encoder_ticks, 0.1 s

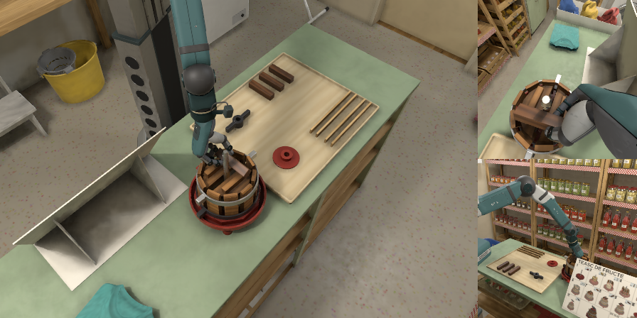R joints 54 58 82 22 76, 466 -499 182, 54 25 -80, -42 -75 -51, 11, tips 14 27 124, 16 61 124, 7 45 62. Torso joints 802. Base. Camera 720 -993 992, -22 52 -83, 92 39 0
2664,2711,2981,2293,2918,11,14,27,124,16,61,124,7,45,62,802,0,0,2048

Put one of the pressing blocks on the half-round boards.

2667,2718,2962,2322,2924,0,18,41,121,17,54,122,7,45,62,802,0,0,2048
